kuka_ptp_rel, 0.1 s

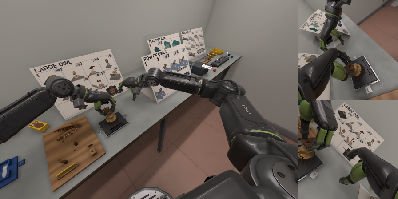R joints 78 43 -79 96 67 -40 18, 592 -91 102, 24 20 -95, 73 61 31, 78, tips 15 1 125, 24 93 126, 7 93 126, -10 41 65, -21 39 59. L joints 78 32 -72 92 91 -64 -12, 504 27 97, -5 -5 -100, -36 93 -3, 23, tips 15 -27 124, 23 -65 125, 6 -66 125, -10 -43 56, -22 -42 51. Torso joints 330. Base. Camera 101 -31 504, 68 -27 -68, -37 -93 0

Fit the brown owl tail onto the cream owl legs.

R: GRIP(77.4)
L: PTP_REL {A1 -0.04, A2 -0.12, A3 -0.16, A4 -0.08, A5 -0.29, A6 0.03, A7 0.02}
L: GRIP(8.5)
